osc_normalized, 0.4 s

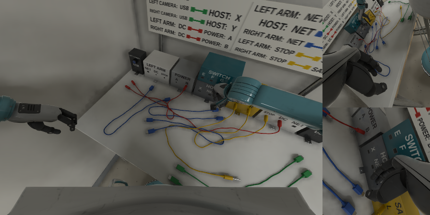R 484 -268 76, 2 -26 -97, 100 9 0, 28, tips 16 26 125, 24 68 125, 6 69 125. L 311 330 152, 0 0 -100, -42 91 0, 28, tips 15 -25 124, 24 -68 126, 6 -68 125. Base. Head 0 55. Camera 125 0 547, 57 0 -82, 0 -100 0

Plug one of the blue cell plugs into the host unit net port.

[-0.002, -0.017, -0.263, -0.001, 0.000, 0.033, 0.44, 0.000, 0.000, 0.000, 0.000, 0.000, 0.000, -0.003, -0.007, -0.003, 0.000, 0.000, 0.000, 0.000, 0.000, 0.000, 0.41, 0.000, 0.000, 0.000, 0.000, 0.000, 0.000, 0.000, 0.000, 0.000, 0.000, 0.000, 0.000, 0.000, 0.000]
